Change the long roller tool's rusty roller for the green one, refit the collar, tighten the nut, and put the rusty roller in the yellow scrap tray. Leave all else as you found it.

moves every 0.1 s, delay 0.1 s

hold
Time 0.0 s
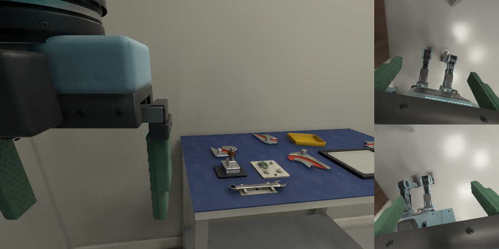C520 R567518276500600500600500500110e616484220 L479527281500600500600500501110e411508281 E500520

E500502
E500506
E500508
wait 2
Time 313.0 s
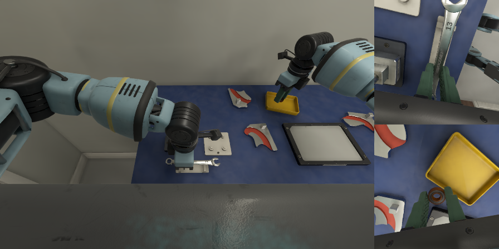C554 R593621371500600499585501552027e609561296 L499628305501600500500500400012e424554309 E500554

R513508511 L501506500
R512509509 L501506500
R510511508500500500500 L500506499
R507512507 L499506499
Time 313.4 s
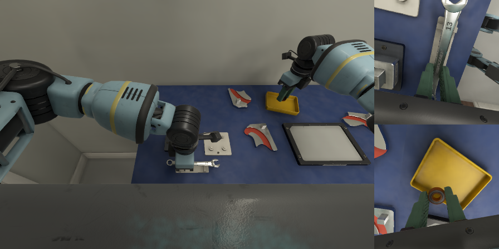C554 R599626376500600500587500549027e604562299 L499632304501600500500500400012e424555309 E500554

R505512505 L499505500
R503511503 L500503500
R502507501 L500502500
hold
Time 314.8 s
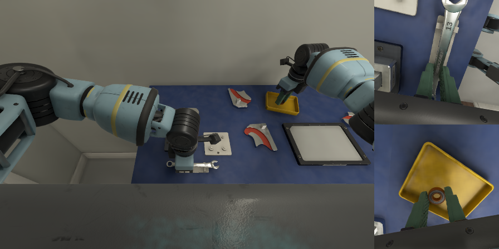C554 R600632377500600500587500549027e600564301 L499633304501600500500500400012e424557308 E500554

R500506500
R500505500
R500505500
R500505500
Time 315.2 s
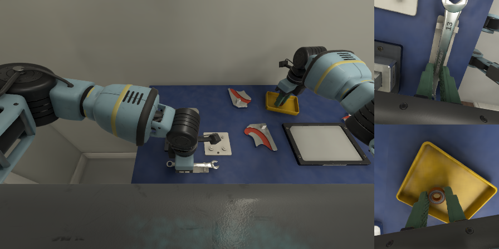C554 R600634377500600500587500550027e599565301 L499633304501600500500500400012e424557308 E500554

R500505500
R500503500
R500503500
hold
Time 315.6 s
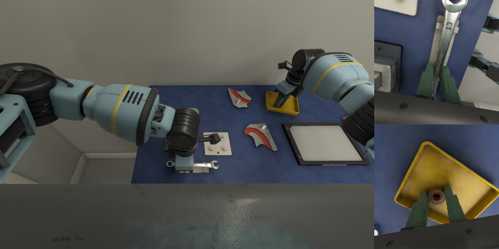C554 R600636377500600500587500550027e598566301 L499633304501600500500500400012e424557308 E500554

R500502500
R501502500
hold
R500500500
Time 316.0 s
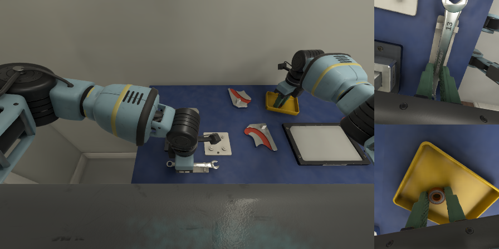C554 R600637377500600500587500549027e597566301 L499633304501600500500500400012e424557308 E500554

hold
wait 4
R500500500500500500515
R500500500500500500503
hold
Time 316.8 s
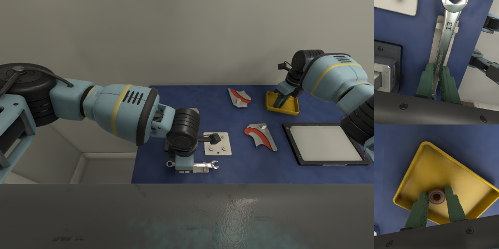C554 R600637377500600500587500550031e597566301 L499633304501600500500500400012e424557308 E500554

R500499500500500500506
hold
hold
hold
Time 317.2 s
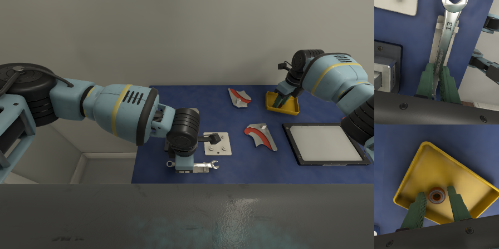C554 R600636377500600500587500550037e597566301 L499633304501600500500500400012e424557308 E500554

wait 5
R500494500
R500488500
R500483500
R500481499
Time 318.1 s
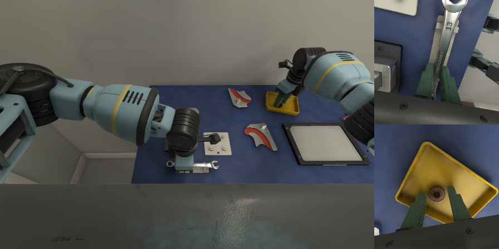C554 R600633377500600500587500549037e600565301 L499633304501600500500500400012e424557308 E500554

R499478499
R500477498
R500475496
R501474494
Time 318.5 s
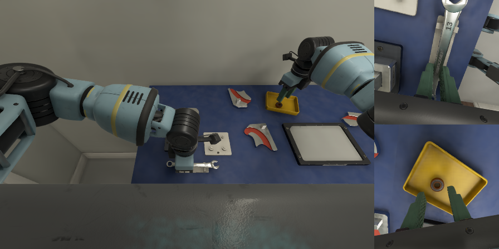C554 R600623376500600500587500550037e605561299 L499633304501600500500500400012e424557308 E500554

R500475492
R500476490
R500477487
R500478484
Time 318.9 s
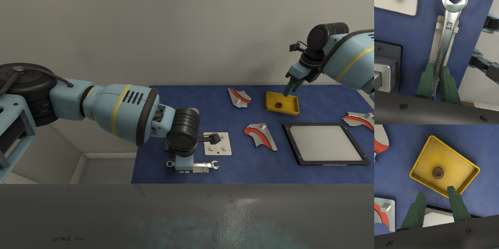C554 R600612372500600500587500550037e612558295 L499633304501600500500500400012e424557308 E500554

R500481481
R500483479500501500500e520493485
R500487478e519493484
R500489479
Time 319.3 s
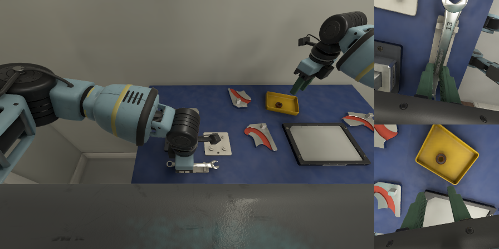C554 R600604364500600501587499549037e621555288 L499633304501600500500500400012e424556308 E500554

R501492480499500501500
R501494481
R500495483
R500496486
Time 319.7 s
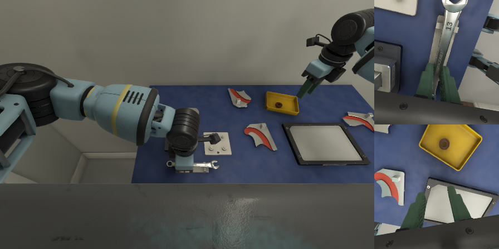C554 R601601355500600500587500549037e626555282 L499633305501600500500500400012e424557309 E500554

R500497492
hold
hold
hold
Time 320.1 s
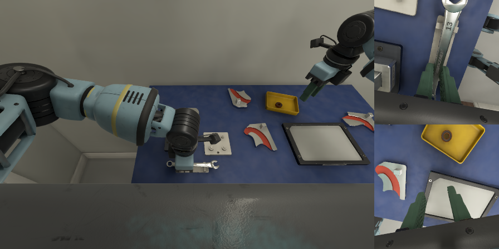C554 R601600353500600500587500549037e628555281 L499633305501600500500500400012e424557309 E500554

L500501500
L500502500
L500504500
L500505500
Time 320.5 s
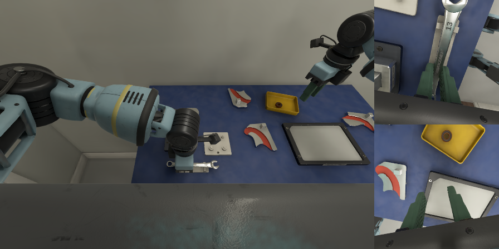C554 R601600353500600500587500549037e628555281 L499634305501600500500500400012e424557308 E500554

L500505500
L500504501
L500503501
L500502500
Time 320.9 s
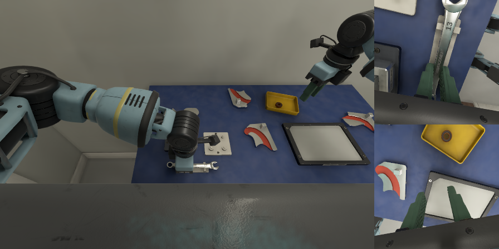C554 R601600353500600500587500549037e628555281 L499636305501600500500500400012e425558308 E500554

L500501499
L500501499
hold
L500502500
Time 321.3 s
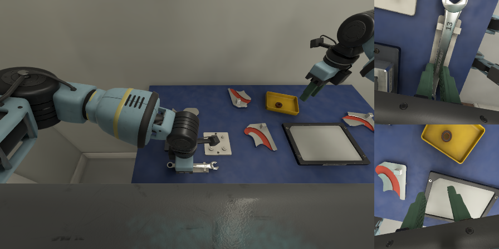C554 R601600353500600500587500549037e628555281 L499636305501600500500500400012e424559308 E500554

hold
L501502500
L500500500500500500500
hold
hold
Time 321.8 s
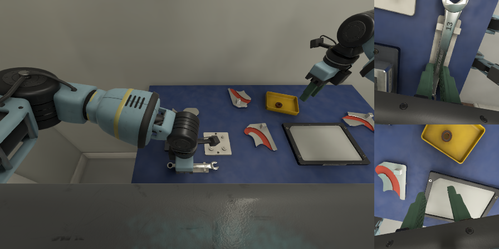C554 R601600353500600500587500549037e628555281 L499636305501600500500500400012e424559308 E500554

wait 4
L501500500
L501500500500500501514
L500500500500500500510
L500500500500500500500
